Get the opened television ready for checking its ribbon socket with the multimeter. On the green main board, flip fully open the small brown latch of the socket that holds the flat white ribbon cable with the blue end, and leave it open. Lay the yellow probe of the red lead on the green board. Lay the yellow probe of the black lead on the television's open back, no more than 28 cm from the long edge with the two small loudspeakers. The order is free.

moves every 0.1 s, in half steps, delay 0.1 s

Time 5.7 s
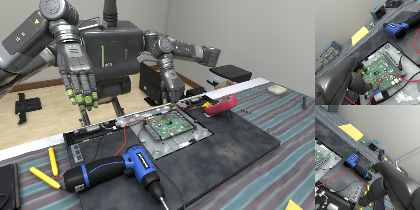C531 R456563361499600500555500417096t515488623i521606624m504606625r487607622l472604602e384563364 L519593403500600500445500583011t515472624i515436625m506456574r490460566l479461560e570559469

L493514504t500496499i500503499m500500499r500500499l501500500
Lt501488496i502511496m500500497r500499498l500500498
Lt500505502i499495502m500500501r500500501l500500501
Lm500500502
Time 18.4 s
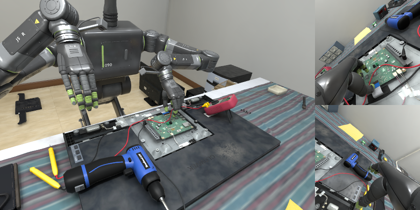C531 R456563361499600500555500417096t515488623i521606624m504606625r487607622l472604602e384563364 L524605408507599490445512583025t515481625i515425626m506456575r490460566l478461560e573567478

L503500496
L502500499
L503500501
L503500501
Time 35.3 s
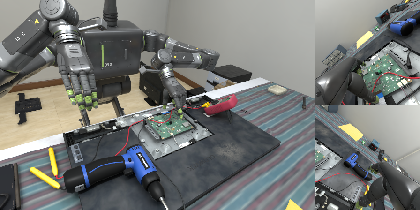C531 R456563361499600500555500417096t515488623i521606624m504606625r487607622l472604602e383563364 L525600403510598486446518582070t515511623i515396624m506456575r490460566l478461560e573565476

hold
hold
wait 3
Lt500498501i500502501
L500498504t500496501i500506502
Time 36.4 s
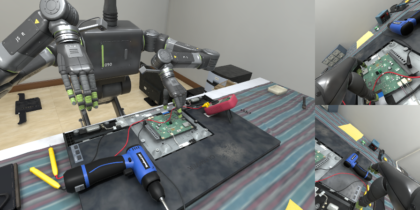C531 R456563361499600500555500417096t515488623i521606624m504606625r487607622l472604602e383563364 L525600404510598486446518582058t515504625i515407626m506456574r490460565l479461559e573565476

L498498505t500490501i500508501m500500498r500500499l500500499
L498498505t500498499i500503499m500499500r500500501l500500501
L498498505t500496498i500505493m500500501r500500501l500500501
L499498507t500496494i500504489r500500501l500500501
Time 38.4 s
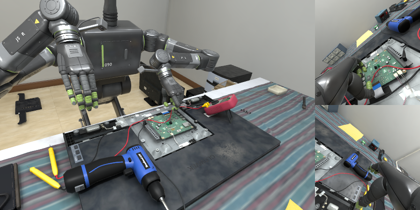C531 R456563361499600500555500417096t515488623i521606624m504606625r487607622l472604602e383563364 L523602409510598486446518582018t517477606i517431607m506456574r490460566l479461560e573566478

L497500504t500498500i500502500m500500501l500500499
Lt500500501i500499501r500500502l500500501
L499498503i500499500r500500501
hold
hold
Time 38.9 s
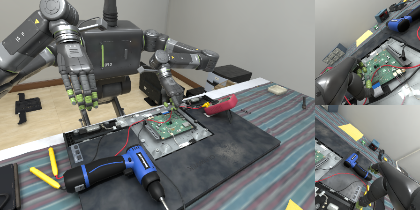C531 R456563361499600500555500417096t515488623i521606624m504606625r487607622l472604602e383563364 L523603409510598486446518582015t517474607i517431607m506457574r490460566l479461560e573567478

L500500500t500502500i500498500
L502500499501500502500t500503500i500497500
L502500499504500503500t499504500i499497500
L502500499
L502502499504500503500t499504500i499496500
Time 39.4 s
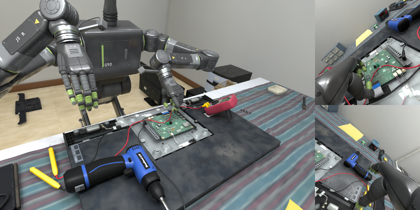C531 R456563361499600500555500417096t515488623i521606624m504606625r487607622l472604602e383563364 L523603409509599487446516582020t517478607i517428608m506457574r490460566l479461560e573567478

L504502498504500503500t500503500i500497500
L504500498504500503500t499505500i499495500
L504500498504500503500t500502500i500498500
L504500498504500503500t499505503i499495503
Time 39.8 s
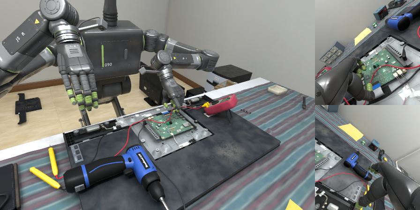C531 R456563361499600500555500417096t515488623i521606624m504606625r487607622l472604602e383563364 L524604408507599490445512583027t516482607i516424608m506457574r490460566l479461560e573567478

L502502499504500503500t500503501i500498501
L502502499t499505504i499496504
L503500501501500502500
hold
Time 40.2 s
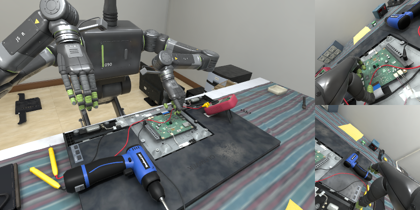C531 R456563361499600500555500417096t515488623i521606624m504606625r487607622l472604602e383563364 L524605408506600492445510583034t515487610i515419611m506457574r490460566l479461560e573567478

L501498502
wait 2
L500502500
L500504500
L500504500
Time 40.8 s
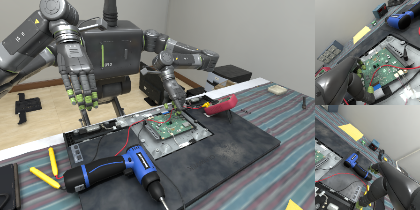C531 R456563361499600500555500417096t515488623i521606624m504606625r487607622l472604602e383563364 L525605407505600492445509583036t515488611i515418612m506457574r490460566l479461560e573567479

L500504500
L502506499
L501506497e501496497
L500506500
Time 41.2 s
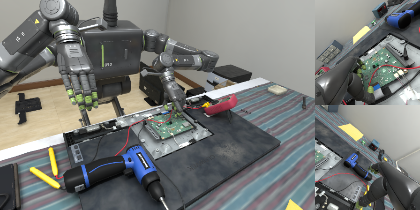C531 R456563361499600500555500417096t515488623i521606624m504606625r487607622l472604602e383563364 L525606407505600492445509583036t515488611i515418612m506457574r490460566l479461560e573568479

L498506501
L499506503
L498506501
L500504500
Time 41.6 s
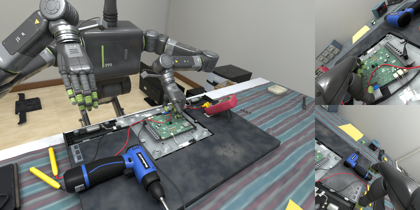C531 R456563361499600500555500417096t515488623i521606624m504606625r487607622l472604602e384563364 L525608407505600492445509583036t515488611i515418612m506457574r490460566l479461560e573568479

L502502499
hold
hold
hold
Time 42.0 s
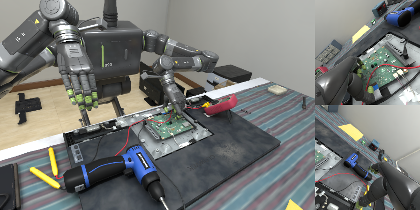C531 R456563361499600500555500417096t515488623i521606624m504606625r487607622l472604602e384563364 L525609406505600492445509583036t515488611i515418612m506457574r490460566l479461560e573568479

hold
L502498499t500500501
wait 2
L502500499
hold
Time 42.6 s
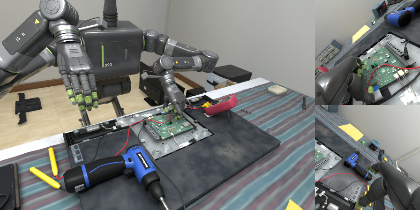C531 R456563361499600500555500417096t515488623i521606624m504606625r487607622l472604602e384563364 L525609406505600492445509583036t515489612i515418612m506457574r490460566l479461560e573568479

L502498499
Lt501499500
L501500497
hold
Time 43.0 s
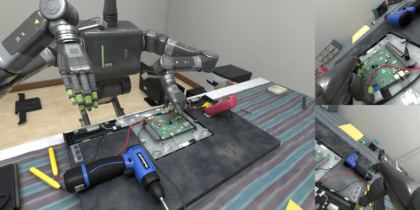C531 R456563361499600500555500417096t515488623i521606624m504606625r487607622l472604602e384563364 L526609406505600492445509583036t515489612i515418612m506457574r490460566l479461560e573568479

hold
Lt501498500
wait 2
L500498500
Lt501497499
L499498498
hold
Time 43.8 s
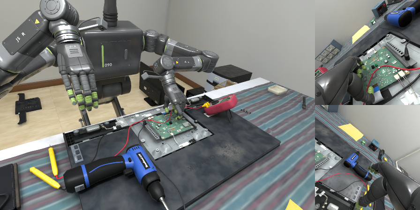C531 R456563361499600500555500417096t515488623i521606624m504606625r487607622l472604602e384563364 L525609405505600493445509583037t515489612i515418612m506457574r490460566l479461560e573568479

Lt502497499
hold
L501496497t502496499
L501494497
hold
L501492497t503496499
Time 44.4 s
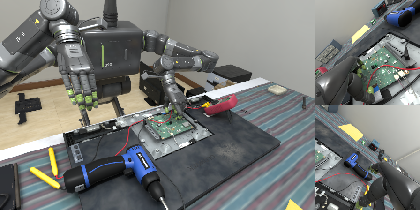C531 R456563361499600500555500417096t515488623i521606624m504606625r487607622l472604602e384563364 L525609405505600493445509583037t514489612i515418612m506457574r490460566l479461560e573568478

hold
hold
L501492497t502495498
hold
L501490497
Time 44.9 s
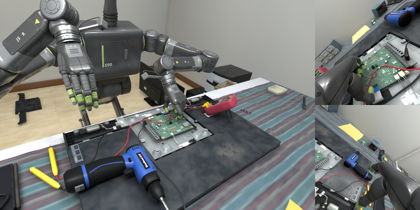C531 R456563361499600500555500417096t515488623i521606624m504606625r487607622l472604602e384563364 L526608405505600493445509583037t515489612i515418612m506457574r490460566l479461560e573568478

Lt501494498
L499490498
hold
L500496500
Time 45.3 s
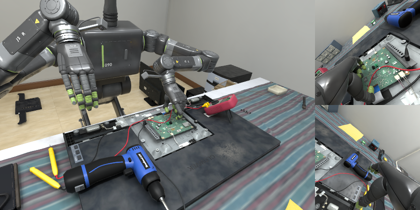C531 R456563361499600500555500417096t515488623i521606624m504606625r487607622l472604602e384563364 L526608405505600492445510583034t516487611i515418612m506457574r490460566l479461560e573568478

L501496502t500499500
Lt499500500
L501496502
Lt499501500
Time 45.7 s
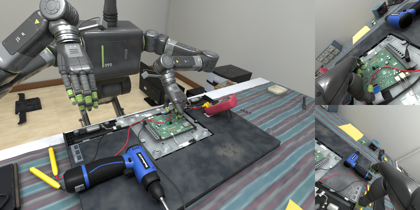C531 R456563361499600500555500417096t515488623i521606624m504606625r487607622l472604602e384563364 L526607405505600492445510583033t516486611i515418612m506457574r490460566l479461560e573567478

Lt500502501
hold
Lt500502501
L499498503
hold
L499498503
hold
L499498503
hold
L499498503
hold
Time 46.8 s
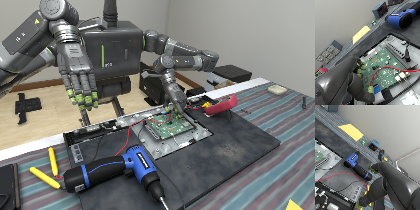C531 R456563361499600500555500417096t515488623i521606624m504606625r487607622l472604602e384563364 L526607405505600492445509583036t515488612i515418612m506457574r490460566l479461560e573567478

hold
L500500500
hold
L500500500
L502500499
L501500497
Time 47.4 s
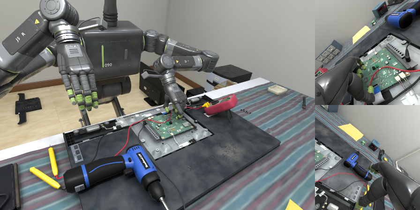C531 R456563361499600500555500417096t515488623i521606624m504606625r487607622l472604602e384563364 L526607405505600492445509583036t515488612i515418612m506457574r490460566l479461560e573567478

hold
L500496500
hold
hold
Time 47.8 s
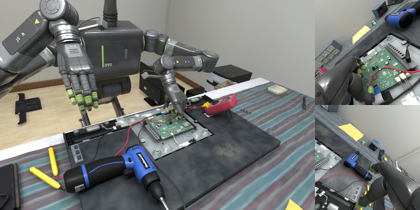C531 R456563361499600500555500417096t515488623i521606624m504606625r487607622l472604602e384563364 L526608404505600492445509583036t515488612i515418612m506457574r490460566l479461560e573568478

hold
L498488505
L497476506t500501502i500498502
L498464505
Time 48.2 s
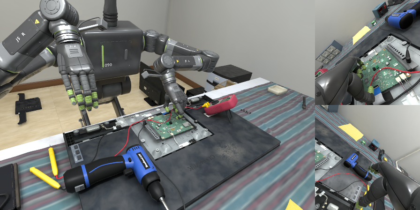C531 R456563361499600500555500417096t515488623i521606624m504606625r487607622l472604602e384563364 L526606405505600492445509583036t515488612i515418613m506457574r490460566l479461560e573567478

L502456504t500502503i500498504
L507452505t500502504i500498504
L508450507t500502503e505468504
L510446511t500503505i500497505
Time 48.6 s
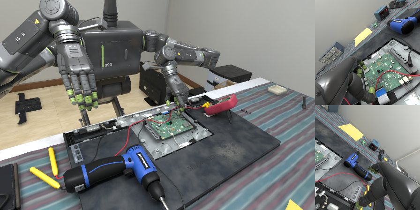C531 R456563361499600500555500417096t515488623i521606624m504606625r487607622l472604602e384563364 L527597405505600492445509583040t515491616i515415617m506457574r490460566l479461560e574563478

L512440514499502498500t500501502i500498503
L518440518496504497500t500504505i500495506
L524438521496506497500t500502504i500499503
L529436526496506497500t498506504i500495503
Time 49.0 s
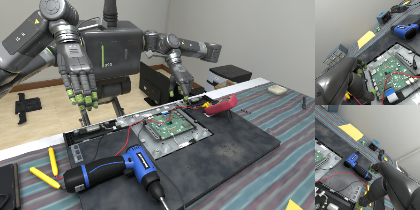C531 R456563361499600500555500417096t515488623i521606624m504606625r487607622l472604602e384563364 L530585408506599490447512584047t515495621i515409624m506457574r490460566l479461560e575557481

L533436528495506498500t501501502i500500501
L537440528494506497500t501506501i500494501
L539446527494506497500t501502500i501500500e507478562
L540452525494506497500t500507500i501495500
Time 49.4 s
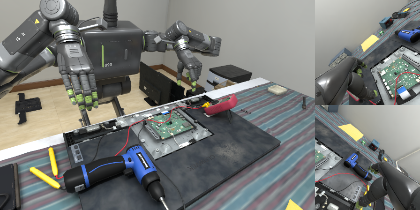C531 R456563361499600500555500417096t515488623i521606624m504606625r487607622l472604602e384563364 L537573413508599486451516586054t516500625i515405625m506457574r490460566l479461560e578552492

L544456524496506497500t499504500i500497500
L546462524496506497500t500507500i500493500
L549464522495506498500t500502500i500498500
L550468524495504498500t500504499i500496499
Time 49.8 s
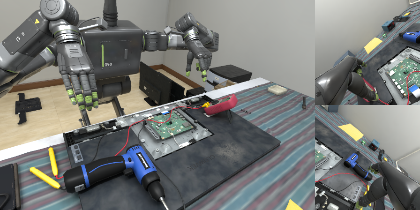C531 R456563361499600500555500417096t515488623i521606624m504606625r487607622l472604602e383563364 L546564418509598483455520587064t515507624i515399625m506457574r490460566l479461560e578549505

L550470528496504497500
L546474528496504497500t500504499i500496499
L545480526495504498500t500501500i500499500
L541484524495504498500t500502500i500498500
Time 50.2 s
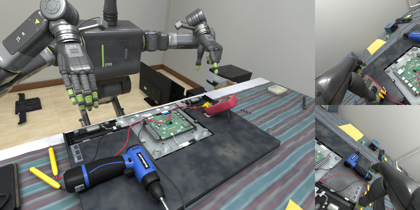C531 R456563361499600500555500417096t515488623i521606624m504606625r487607622l472604602e383563364 L557559423510597479458523588069t515511624i515396624m506457574r490460566l479461560e577550517

L538486521496504497500t500499500i500501500
L533488517496504497500t500502499i500499499
L530490514
L516492510t500501500
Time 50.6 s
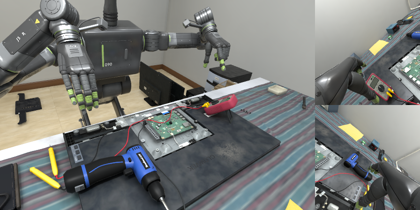C531 R456563361499600500555500417096t515488623i521606624m504606625r487607622l472604602e383563364 L565556427511597476461526588069t515512623i515399625m506457574r490460566l479461560e575551526

L505496504
hold
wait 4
L496496500
hold
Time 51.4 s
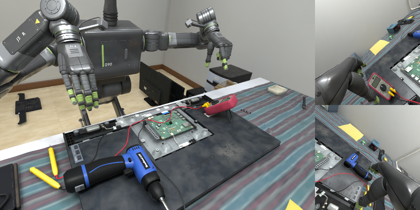C531 R456563361499600500555500417096t515488623i521606624m504606625r487607622l472604602e383563364 L567556427511597476461526588069t515512623i515399625m506457574r490460566l479461560e575551528

hold
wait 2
Ri501500500r500492501l500499501
Ri502500500m501500500r500462496l502480507
Rm502500500r502438471l505448498
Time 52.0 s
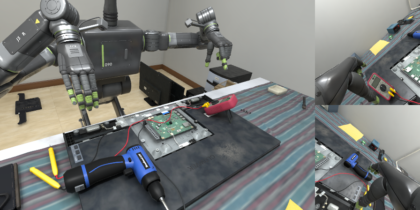C531 R456563361499600500555500417096t515488623i522605624m504606625r487601622l472603603e383563364 L567556427511597476461526588069t515512623i515399625m506457574r490460566l479461560e575551528

Rm502500500r502448450l507438471
Ri501500500r503476452l505461452
Rl502488464
Rl500501484
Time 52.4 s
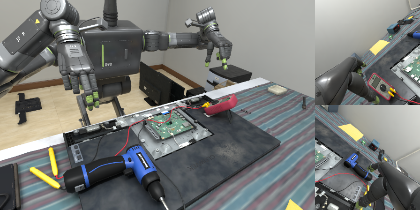C531 R456563361499600500555500417096t515488623i523605624m506606625r490540571l479538569e383563364 L567556427511597476461526588069t515512623i515399625m506457574r490460566l479461560e575551528

Rr500500498
R496498500500498500500t500501500i500499500m500499500r500500499l500501497
R492498497500492500500e481496503
R488500495500488500500t500502501i500497501e470494507
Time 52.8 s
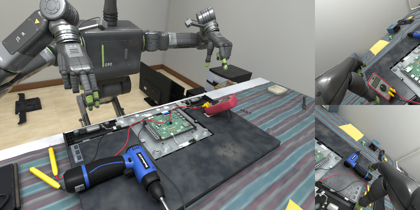C531 R456563361499600500556500417096t515488623i524604624m506606625r490540566l478539560e383563364 L567556427511597476461526588069t515512623i515399625m506457574r490460566l479461560e575551528

R486500494500484500500i500499501m500498500e463492510
R486500494499482498500t500504501i500497501m500499500e457490513
R485500492499482498500t500502501i500498500m500497500e455488514
R484502490500480500500t500503501i500497500m500495500e458492515
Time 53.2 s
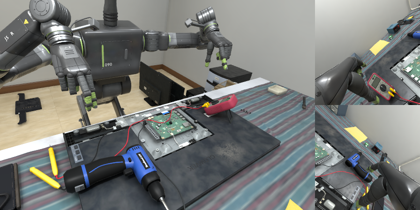C531 R454564359500600500566500425096t515492624i523600626m506604625r490540566l478540560e376561366 L567556427511597476461526588069t515512623i515399625m506457574r490460566l479461560e575551528

R482504491500478500500t500511502m500495501r500500499l501500499e465498516
R479506490500476500500t500503500i500505498m500498500r499500500l501499500e464506517
R478508489500476500500t500501499i500504498m500497500r499500500
R478510489499474498500t500500499m500496499r500500501
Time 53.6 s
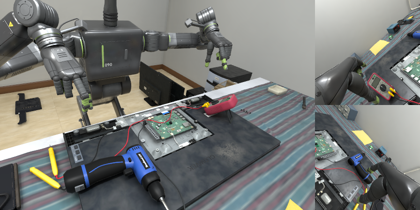C531 R450565357499600500577500436085t515498625i523596627m506599626r490540566l479539559e368561369 L567556427511597476461526588069t515512623i515399625m506457574r490460566l479461560e575551528

R480512488499474498500m500496500
R480512488500474500500t500504500i501498498m500495500
R481512490500472500500t500508501i501504499m500496500r500500499l500500499
R482516491500470500500t500520501i500497501m500490500r500500497l500500498
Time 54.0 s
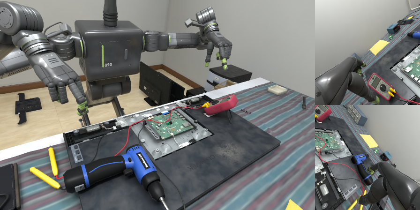C531 R446568354500600499588500453079t515500625i523594627m506594625r490540566l479539560e361563373 L566556427511597476461526588069t515512623i515399625m506457574r490460566l479461560e575551527

R482520491500470500500t500502500i500502499m500497500r500500499l500501500
R482522491500470500500t500498499i500494499m500497500r500500501l500500501
R482520491500472500500t500495499i500495498
R481522490500470500500t500501499i500492499m500496500
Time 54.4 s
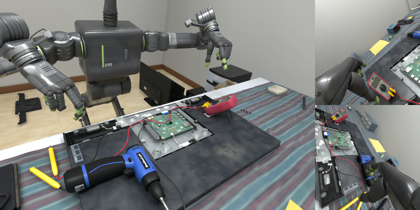C531 R442572351500600499596500473069t515506625i524593626m506588625r490540566l479539559e357564376 L566556427511597476461526588069t515512623i515399625m506457574r490460566l479461560e575551527

R480524488500470500500t500504500i500501500m500497500
R482524487500470500500t501517499i500494501m500490499r500501498l500501498
R481524490500470500500t500501500i500498500m500498500r500501500l501500500
R482526491500470500500t500501500i500492499m500497500r500500501
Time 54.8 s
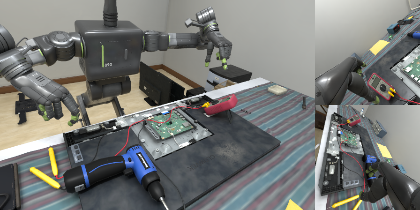C531 R438578349500600499600500494053t516516624i523587626m506581625r490541565l478539559e355565378 L566556427511597476461526588069t515512623i515399625m506457574r490460566l479461560e575551527

R484526490500472500500t500506500i500500499m500496500r500499500l501500500
R488528490500472500500t501521497i500495500m500490498r500500497l500500498
R488528490500472500500t500501500m500498500r499500500l499500500
R486532491500472500500t499496500i500495500m500499501r500500501l500500501
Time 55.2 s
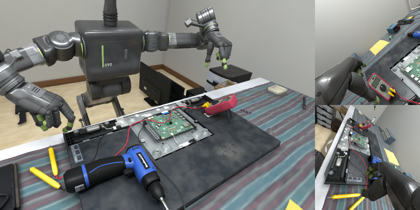C531 R435584346500600499599500515037t516526623i523582625m506575624r490540564l479539558e355568378 L566556427511597476461526588069t515512623i515399625m506457574r490460566l479461560e575551527

R486534491500474500500i500495500
R486540494500476500500t500499500i500495500m500498500
R487540493500476500500i500498500m500499500
R488540495500478500500t501513498i500495499m500493498r500500499l500500499
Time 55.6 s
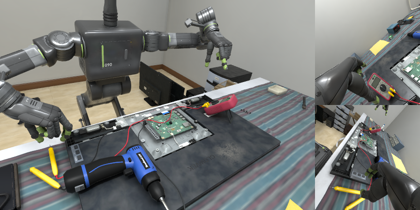C531 R433592344501600500594499534041t515519624i523576625m506575625r490540566l479539559e356570378 L566556427511597476461526588069t515512623i515399625m506457574r490460566l479461560e575551527

R491540496500478500500t500501500i500498500m500498500r500500501l500500501
R493538495498480501500t500501500i500498500m500499500r500500501l500500501
R494536497499482503500t501512498i499492499m500494499r500500498l500500499e509504495
R494530497500484500500t500500501i500496500m500498500r499500500l500500499e505504497
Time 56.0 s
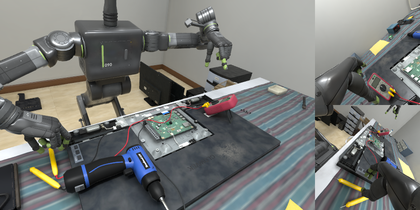C531 R431600343501600499588500548034t515524624i523573625m506572625r490540566l479539560e358574378 L566556427511597476461526588069t515512623i515399625m506457574r490460566l479461560e575551527

R492526497500486500500t500509498i500495499m500495499r500500499
R494520501500490500500t499493501i501502501m500502501r500500501l500500501
R496508502
hold
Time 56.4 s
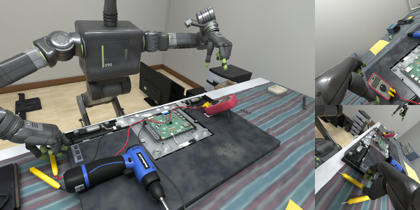C531 R430606342501600500583500555025t515528623i524569625m506568625r490540566l478539559e359575377 L566556427511597476461526588069t515512623i515399625m506457574r490460566l479461560e575551527

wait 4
R499496503
hold
hold
hold
R500504500
R500510500i500499500
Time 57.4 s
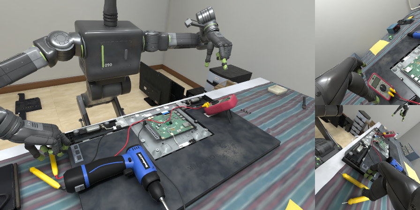C531 R430606342501600500583500555031t515524624i524570626m506570625r490540566l478539560e359575377 L566556427511597476461526588069t515512623i515399625m506457574r490460566l479461560e575551527

R498516501t500501500
R498518501t500500501
R498520501t500504500i500497500m500498500l501500499
R500518500t500501500i500499500m500499500l501500500
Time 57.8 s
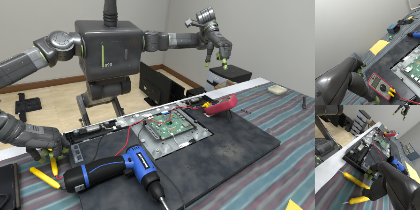C531 R430609342500600500583500555030t515524624i524569626m506570625r490540566l478539560e359576378 L566556427511597476461526588069t515512623i515399625m506457574r490460566l479461560e575551527

R498518501
R499518503i500501500
R499516503
R498512501
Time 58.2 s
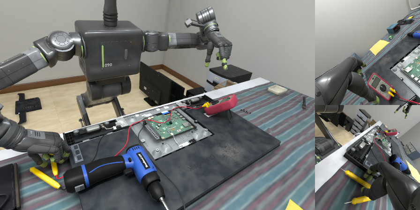C531 R430613342500600500583500555028t515525624i524568626m506569625r490540566l479539560e358577378 L566556427511597476461526588069t515512623i515399625m506457574r490460566l479461560e575551527

R498506501
hold
Rm501501501
Rt500505500i500494500m500496501
hold
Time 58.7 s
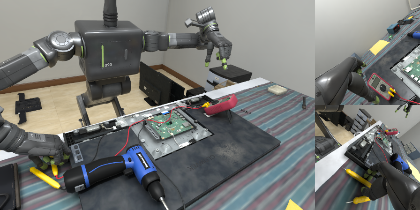C531 R429615342501600500583500555028t515525624i524568626m506568625r490540566l479539560e358577379 L566556427511597476461526588069t515512623i515399625m506457574r490460566l479461560e575551527

Ri500494500m500494500
Rt500504500i500494499m500494499
Rt500504500i500494500m500494500
Rt500504500i500494500m500495500
